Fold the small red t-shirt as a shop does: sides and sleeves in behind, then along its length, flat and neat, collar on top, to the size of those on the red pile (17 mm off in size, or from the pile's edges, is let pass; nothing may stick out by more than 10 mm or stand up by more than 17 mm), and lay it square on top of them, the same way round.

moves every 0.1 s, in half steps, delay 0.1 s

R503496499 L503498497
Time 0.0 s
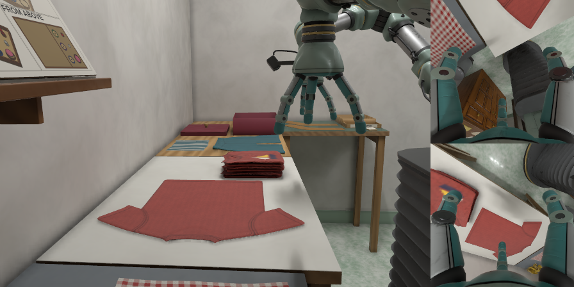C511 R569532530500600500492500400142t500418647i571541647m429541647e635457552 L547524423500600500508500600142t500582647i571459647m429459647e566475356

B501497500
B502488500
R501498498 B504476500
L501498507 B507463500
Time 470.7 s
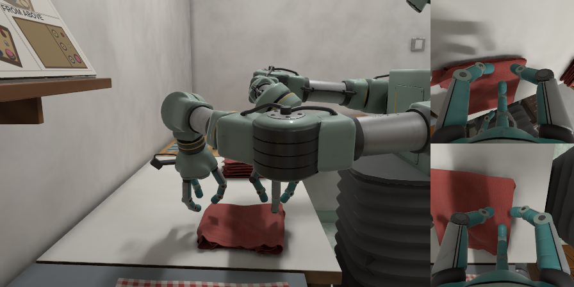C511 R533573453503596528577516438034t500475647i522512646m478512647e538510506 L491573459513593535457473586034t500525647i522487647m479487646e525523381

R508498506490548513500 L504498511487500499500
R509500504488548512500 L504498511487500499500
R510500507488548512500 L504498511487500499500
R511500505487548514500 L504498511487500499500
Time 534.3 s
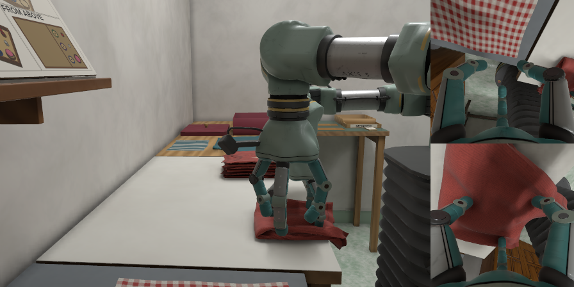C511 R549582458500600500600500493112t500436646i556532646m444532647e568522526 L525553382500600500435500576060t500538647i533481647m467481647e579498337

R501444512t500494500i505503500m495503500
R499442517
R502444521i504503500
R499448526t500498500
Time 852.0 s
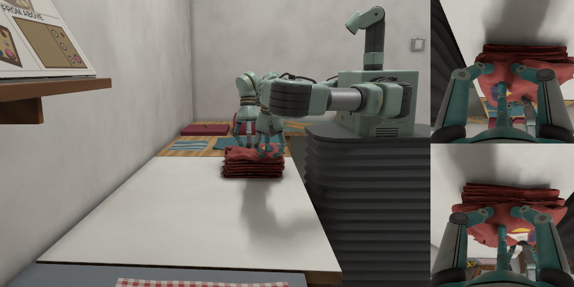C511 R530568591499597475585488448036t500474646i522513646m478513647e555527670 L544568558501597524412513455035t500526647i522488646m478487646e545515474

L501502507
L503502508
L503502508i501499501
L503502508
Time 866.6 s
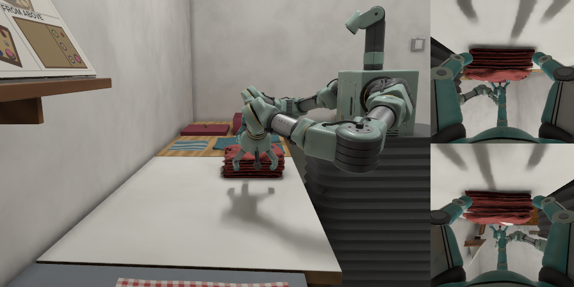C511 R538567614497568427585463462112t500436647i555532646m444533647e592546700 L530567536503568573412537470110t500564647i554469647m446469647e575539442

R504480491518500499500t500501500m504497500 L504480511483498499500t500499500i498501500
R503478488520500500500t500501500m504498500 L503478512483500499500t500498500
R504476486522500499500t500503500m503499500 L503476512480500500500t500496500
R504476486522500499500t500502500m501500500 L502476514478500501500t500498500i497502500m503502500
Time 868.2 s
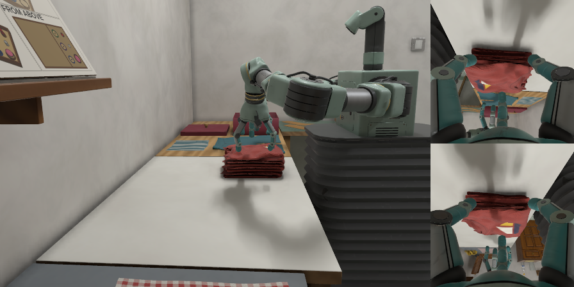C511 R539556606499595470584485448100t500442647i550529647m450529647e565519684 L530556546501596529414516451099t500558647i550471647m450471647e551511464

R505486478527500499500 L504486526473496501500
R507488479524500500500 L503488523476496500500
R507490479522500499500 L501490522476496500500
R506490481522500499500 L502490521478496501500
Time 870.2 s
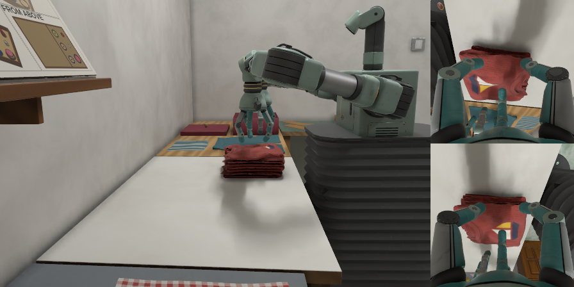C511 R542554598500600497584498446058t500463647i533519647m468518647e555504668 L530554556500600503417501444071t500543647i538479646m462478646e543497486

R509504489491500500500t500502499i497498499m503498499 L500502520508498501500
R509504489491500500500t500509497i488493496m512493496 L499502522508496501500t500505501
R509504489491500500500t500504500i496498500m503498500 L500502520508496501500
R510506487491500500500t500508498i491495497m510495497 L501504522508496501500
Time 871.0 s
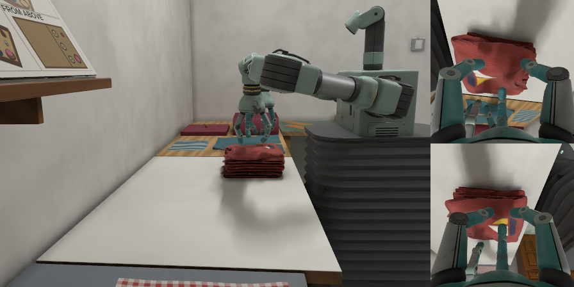C511 R544556594500599488584494447028t500476646i519511645m482510645e555510669 L530555563499599510419505442071t500544647i537478647m462478646e542501488

R508504486491500500500t500496502 L499506522506496501500
R510504487491500500500t500493503m490506504 L500506520506496501500
R509504489493500501500 L500506520
R509506489493500501500e498530504 L503506519506498501500
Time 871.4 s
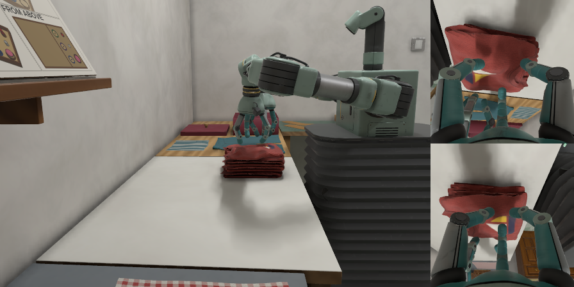C511 R545557592499599483584491447034t500475647i521512646m479512646e555512670 L529556566498599514420507440071t500544647i537478647m462478646e541502489

R509504489493500501500 L501506518506498501500
R507504490493500501500 L502506516
R507504490493500501500 L502506516504498500500
R508504492494500499500 L502504514
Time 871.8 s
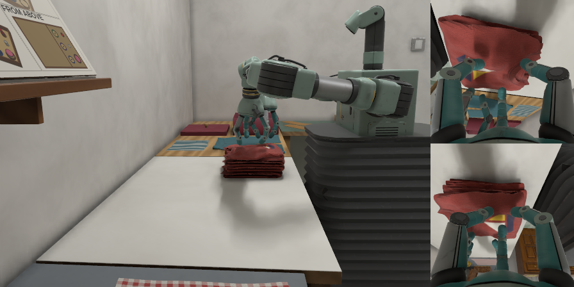C511 R546558590499598479584490447036t500474647i522513646m478513647e555516670 L529558569498599517421508440071t500544647i537478647m462478646e540504490

R508502492 L501504512504498502500
R505500494496500500500 L500502509504498502500
L502502505
hold
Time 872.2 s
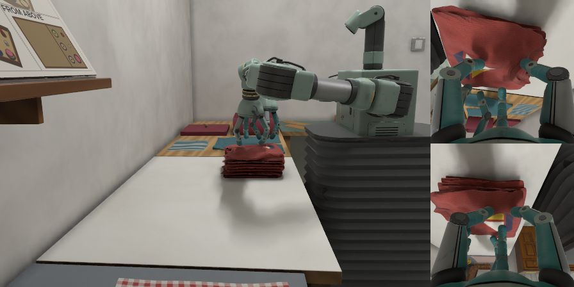C511 R547559589499597477584488448036t500474647i522513646m478513647e555517671 L529559571497598518421509439071t500544647i537478647m462478646e540505491

hold
hold
hold
R504502500 L503500499
R505504498 L503502499
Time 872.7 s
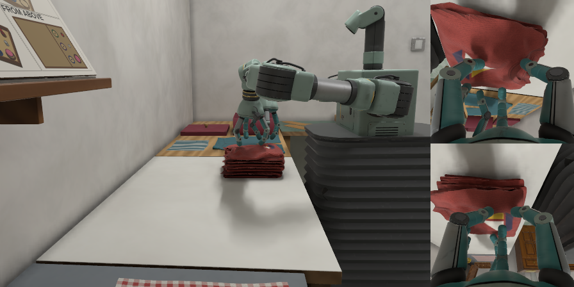C511 R547559589499597476584488448036t500474647i522513646m478513647e555518671 L529559571497598519421509439071t500544647i537478647m462478646e540506491

R505506498 L502504501
R503506497 L502504501
R502506496 L502506501
R501508498 L503506499
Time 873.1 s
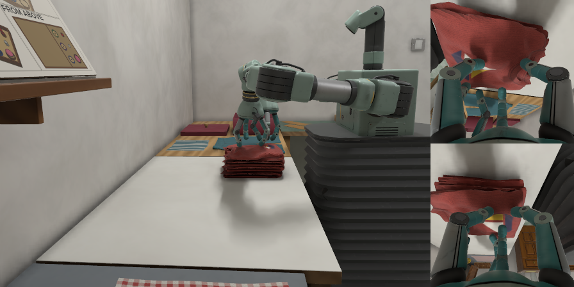C511 R547560589499597476584488448036t500474647i522513646m478513647e555519671 L529560572497598519421509439071t500544647i537478647m462478646e540506491

R501510498 L503508499
R501510498 L503510499
R503510497 L502510501
R503510497 L502510501
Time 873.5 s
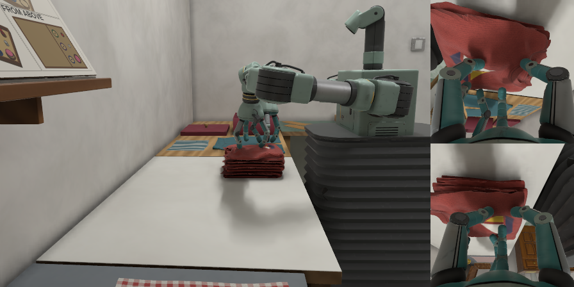C511 R547562589499597476584488448036t500474647i522513646m478513647e555520670 L529561572497598519421509439071t500544647i537478647m462478646e540507491

R503512497 L502510501
R502512496 L503512499
R501512498 L501512498
R501512498 L501512498
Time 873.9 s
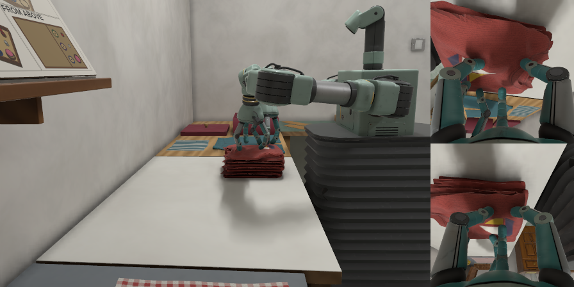C511 R547564588499597476584488448036t500474647i522513646m478513647e555522670 L529564572497598519421509439071t500544647i537478647m462478646e539509491

R503512499 L501512498
R503512499 L502512496
R503512497 L502510496
R503510497 L500508496
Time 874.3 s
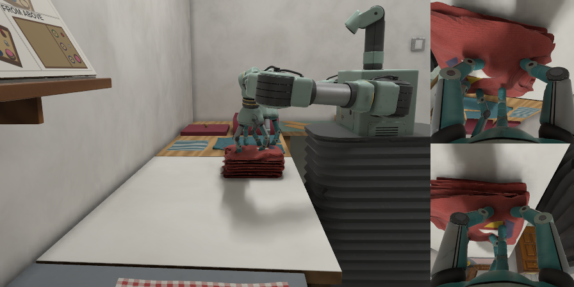C511 R547566588499597476584488448036t500474647i522513646m478513647e555524670 L529566571497598519421509439071t500544647i537478647m462478646e539511491

R505508498 L500504496i501500500
R505506498 L498502495
R507504499i501501501 L499502493
R507504499 L499500493
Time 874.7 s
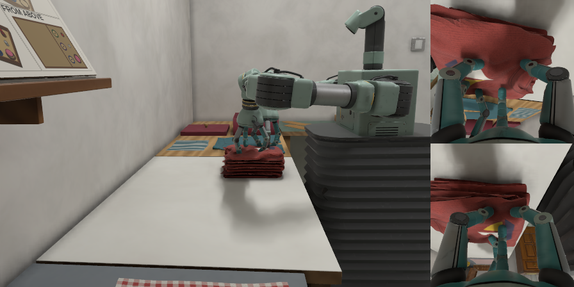C511 R547568588499597476585488448035t500474647i521512646m478513647e555525670 L529567571497598519421509439071t500544647i538478647m462478646e539511490

hold
hold
Ri503502502 L501498498
Ri503503502
Rt500501499i504503502 Li501501500
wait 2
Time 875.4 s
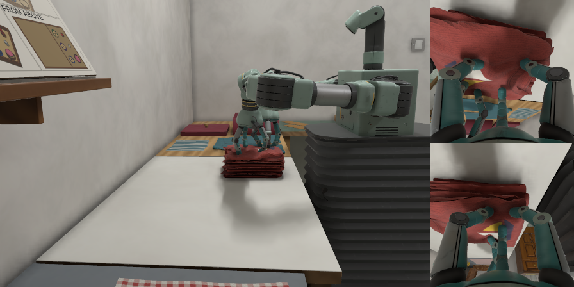C511 R548568588499597476585488448034t500474646i521512646m478513647e555525670 L528567570497598519421510439071t500544647i538478646m462478646e539512490

Ri505504502 Li501502500
R503502497498498499500 L501500498
R505504498 L501504498
Ri505504502
Rt500500501i506504502 L501504498
Ri506505502 L499504497i501501501
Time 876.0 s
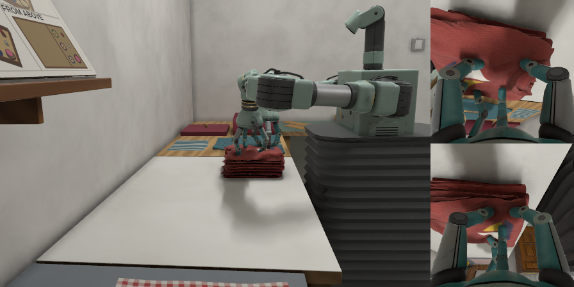C511 R548568588499597476585488449035t500474646i521512646m478513647e555525670 L528567570497598519421510439071t500544647i538478646m462478646e539512490

R503504497
hold
Ri506505502
Ri506505502 Li501503500
Ri507504503
hold
Ri507504503 Li502503501
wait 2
R505500498 L501498498
R505496498 L501492498i502504500
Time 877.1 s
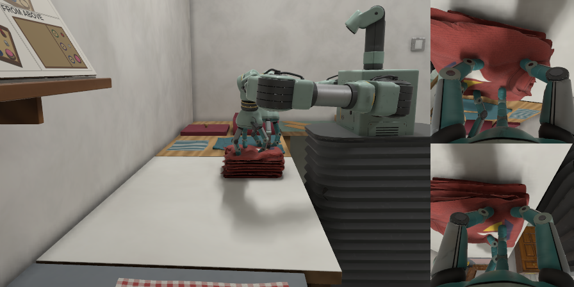C511 R548568588499597476585488449036t500474647i522513646m478513647e555525670 L528567570498598519421510439071t500544647i538477647m462478646e539512490

R504488500 L501486498
R504482500t500500499 L502482496
R503478499500502500500 L503476497
R503476499 L503474497i500501500
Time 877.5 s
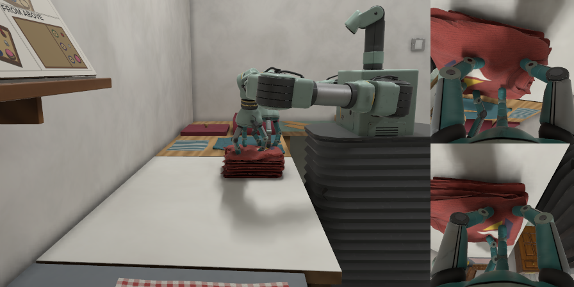C511 R548566588499597476585488449039t500474646i527516649m478513647e555523670 L528565570498598519421510439071t500544647i539480647m462478646e540511489

R503476499i502501500 L503476499
R503480499t500500501i497498499 L503480499502500501500i499498500
R503484499i495497498 L502486501
Ri495497498 Li499498500
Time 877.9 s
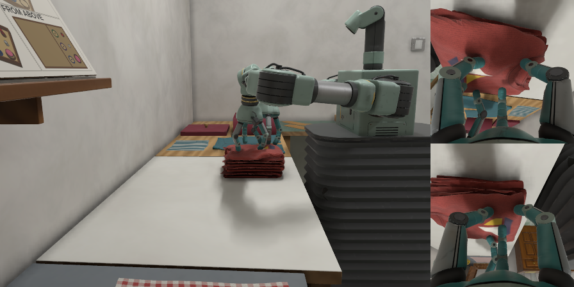C511 R548563588499597476584488448039t500474647i526515648m478513647e555521670 L528562570497598519421510439071t500544647i538479647m462478646e540508489

hold
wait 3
R499492506498500499500t500492500i506504500m493504500 L503494493502502501500t500508500i507495500m493496500
R496488514496500500500t500483500i514508500m486508500 L501490487504504502500t500517500i514491500m485492500
R494486519494500499500t500477500i520511500m480512500 L503488479506504501500t500521500i520488500m480488500
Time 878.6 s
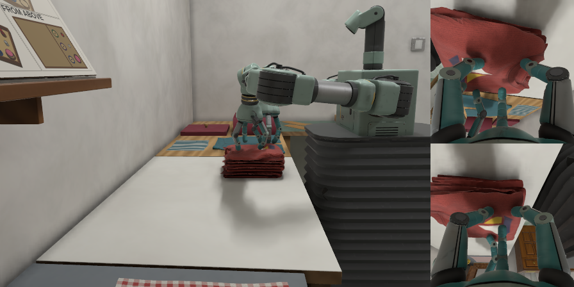C511 R548562588499597475584487448043t500470647i525515647m475515647e556520671 L528562570497598520421510439079t500548647i541476647m459476647e540508488

R494486524491500500500t500474500i523513500m477513500 L502488475508504501500t500517500
R496488524491500500500t500474500i524514500m475514500 L503490473508506501500
R495488526489500500500t500481499i518510499 L503490469510506502500
R494490528488500501500 L501490468511508500500
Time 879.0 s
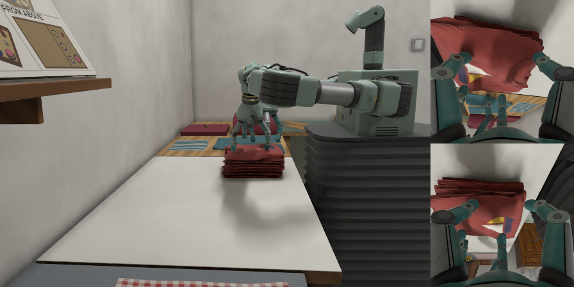C511 R547561591499596472584485448097t500442648i549528647m451528647e558521675 L528561567497597523420511441118t500567647i558466647m442466647e541509484

R493490530488500501500 L503492464513508501500e518534451
R492490532487500501500 L503492464513510499500
R492492532487500501500 L504494462515508500500
R491494531484500502500 L503492460515510500500
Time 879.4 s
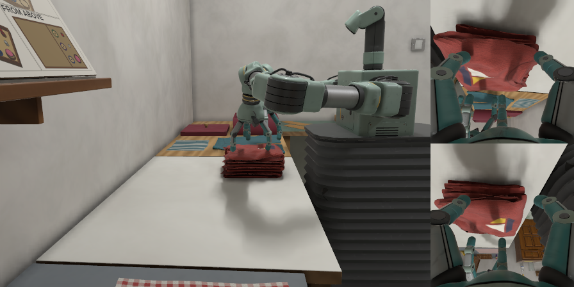C511 R546559596499594466585483450119t500432646i559534646m441534647e563524681 L528560562498596529417514446120t500568647i559466647m442466647e544513477

R491496529484500502500 L505494460517510501500
R491498529482500501500 L505496460517510501500
R491500529482500501500e537540530 L504498462519508502500
R491502529482500501500 L504500462520506500500
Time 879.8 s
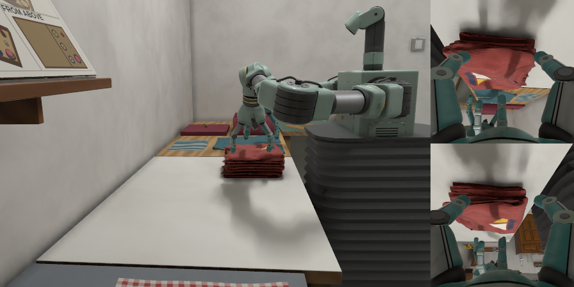C511 R544559600499591458585479451120t500432646i559534646m441534647e568528687 L528559556499593537414519452120t500568647i559466647m442466647e548518468

R491502529482500501500 L502500461520504500500
R491504529482500501500 L504504462520504500500
R491506529482500501500 L504504462520502500500
R492506527482500501500 L504506462522502501500
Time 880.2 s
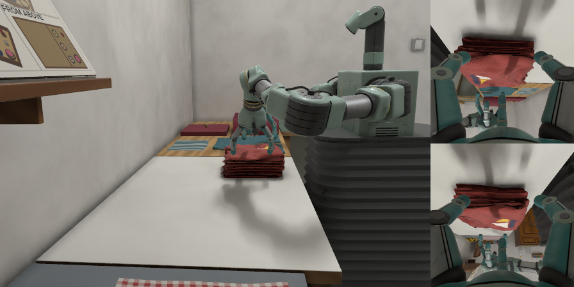C511 R542559604499586449585474454120t500432646i559534646m441534647e575534692 L529559551500588547413523456120t500568647i559466647m442466647e554524460

R492508527482500501500 L503508464521502498500
R491508525482500501500 L505510465521502498500
R492510523482500501500 L504512467520502500500
R493512521484500502500 L505514469520502500500
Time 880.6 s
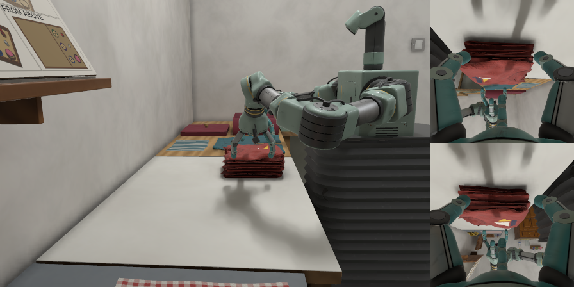C511 R541561609498580440585470457120t500432646i559534646m441534647e582539696 L529560545501582557413529461120t500568647i559466647m442466647e562531451

R493514521484502502500 L504514471519502502500
R494514519486502502500 L503514473517502501500
R493514516487500501500 L502514475517500501500
R493514515487500501500 L503514477515502500500
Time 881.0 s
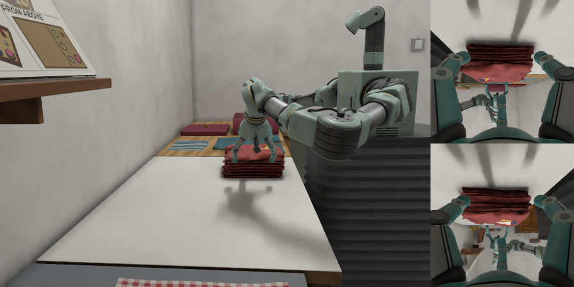C511 R539563612497575434585467459120t500432646i559534646m441534647e587543698 L529563541501576565412532465120t500568647i559466647m442466647e568535446

R494514513487500501500 L504514480515502500500
R495514511488500501500 L504514482513502499500
R496512509488500501500 L505514485512500499500
R497512507491500500500 L504512486512500499500
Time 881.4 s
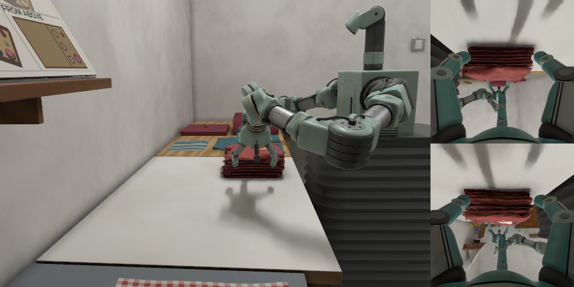C511 R538565613497571429585464461120t500432646i559534646m441534647e590545699 L530565538502571570412534468120t500568647i559466647m442466647e572538443

R498510505491500500500 L503510488509500500500
hold
hold
hold
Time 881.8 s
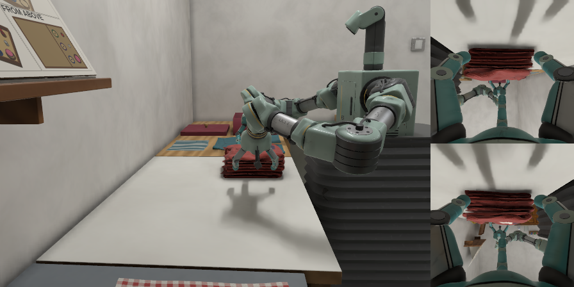C511 R537567614497567426585462463120t500432646i559534646m441534647e592548700 L530567536502567574412537469120t500568647i559466647m442466647e575540442

hold
L502494501497502501500
L503490503493502501500
L503484508488502501500
L504482511487502501500
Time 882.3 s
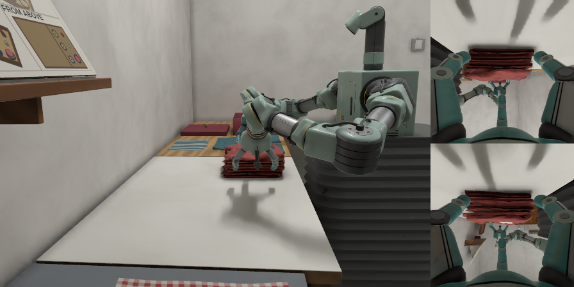C511 R537567614497567426585462463120t500432646i559534646m441534647e592548700 L530566536503569573412536470120t500568647i559466647m442466647e574539442

L503480512484502502500
L505478513482504501500
L504476515479504502500
L505476518478504501500
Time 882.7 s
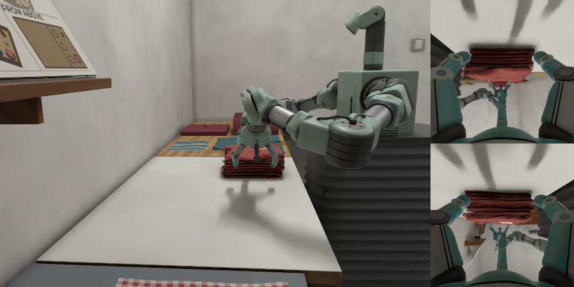C511 R537567614497567426585462463120t500432646i559534646m441534647e592548700 L530564538503574568411533468120t500568647i559466647m442466647e571537444

L504474519477504503500
L504476521475504502500
L504474521474504504500
L505476524472504503500
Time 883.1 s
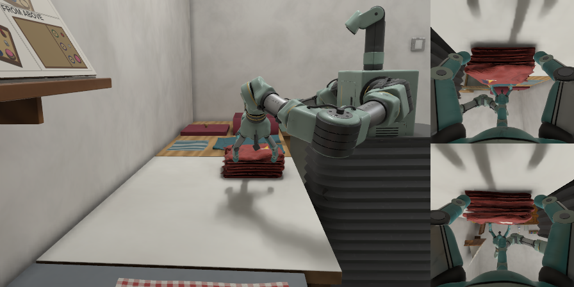C511 R537567614497567426585462463120t500432646i559534646m441534647e592548700 L531561540504581558410528466120t500568647i559466647m442466647e565531448

L506478525472506503500
L506480527474508504500
L505482528474512504500
L504482530476512505500
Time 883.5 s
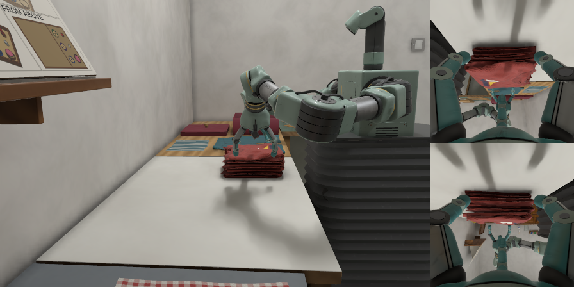C511 R537567614497567426585462463120t500432646i559534646m441534647e592548700 L531558544504589545409521465120t500568647i559466647m442466647e556523457

R503498499 L504482530477514503500
L504484530477512503500
L506486531477514503500
L507486529479512504500
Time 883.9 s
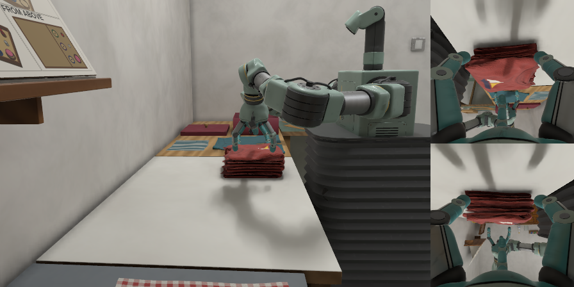C511 R537567614497567426585462463120t500432646i559534646m441534647e592548700 L531556548505594534406517469120t500568647i559466647m442466647e551517463

L505488528481512504500
L506488527481510503500
L504490526483510503500
L505492524486508502500
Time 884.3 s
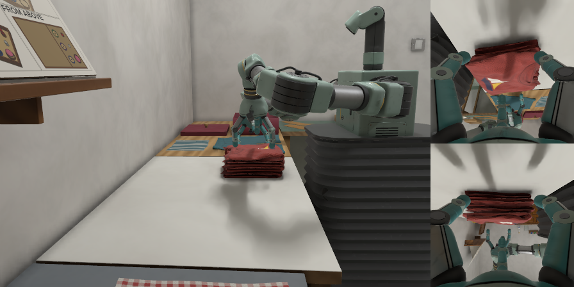C511 R538567614497567426585462463120t500432646i559534646m441534647e592548700 L532554553505597522404511474120t500568647i559466647m442466647e546510474

L505494522488508503500
L505496518488508501500
L503496512
hold
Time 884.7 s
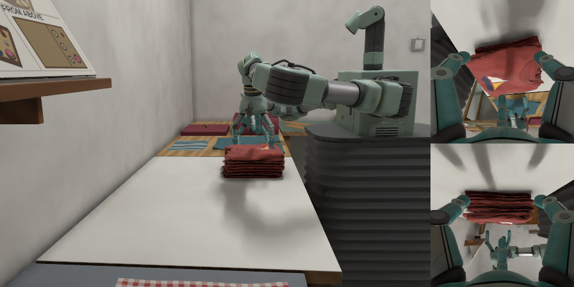C511 R538567614497567426585462463120t500432646i559534646m441534647e592548700 L532554556505599516403509477120t500568647i559466647m442466647e544507479

hold
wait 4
L502498496
hold
hold
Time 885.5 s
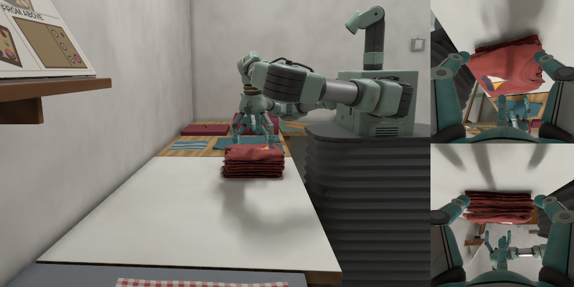C511 R538567614497567426585462463120t500432646i559534646m441534647e592548700 L532554557505599514403508478120t500568647i559466647m442466647e543506481

hold
hold
L503500503499500502500t500504500i503498500m496498500
L504502511
L505504518499502502500
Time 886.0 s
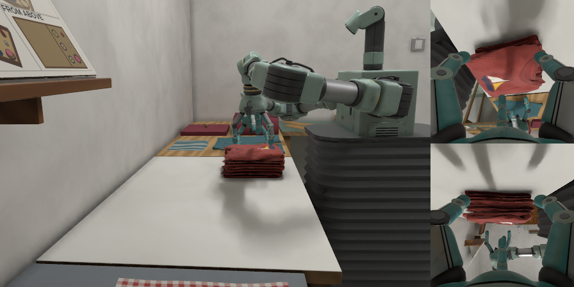C511 R538567614497567426585462463120t500432646i559534646m441534647e592548700 L532554557505599513403508478121t500569647i559466647m441465647e543506481

L505504522499504502500
L506506527
L505508528499504502500
L506510531499506502500
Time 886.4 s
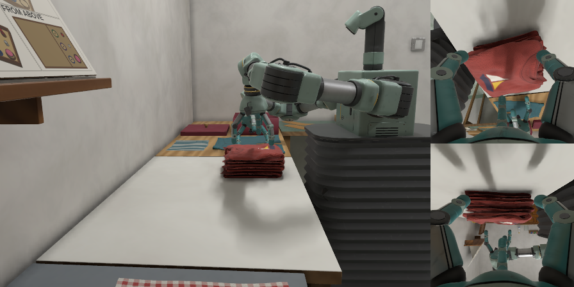C511 R538567614497567426585462463120t500432646i559534646m441534647e592548700 L533555560505599513402507480127t500572647i561464647m438464647e542506484

L508510532
L507508534499506502500
L507508534
L506508531499504502500
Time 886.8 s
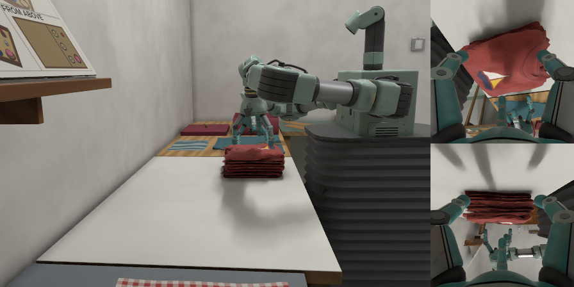C511 R538567614497567426585462463120t500432646i559534646m441534647e592548700 L534557565504599512402507482127t500572647i561464647m438464647e540507489

L506508527499504502500
L505506522
L505504518500504500500
L503502512
